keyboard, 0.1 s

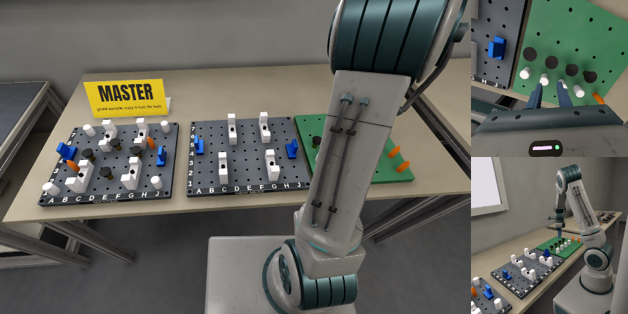R 356 509 460, -1 100 1, 87 0 49, 28. Base. Head -1 54. Camera 645, 0 81 58, 100 0 0

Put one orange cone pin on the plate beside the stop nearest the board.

> d28 s1 q6
